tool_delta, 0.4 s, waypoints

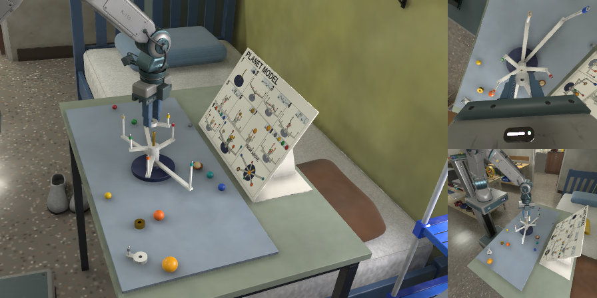R -132 693 1155, 0 100 0, 50 0 87, 29. Base. Camera 865, 5 56 83, 100 -9 0

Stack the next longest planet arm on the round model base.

R491497514500500500471 B500500500
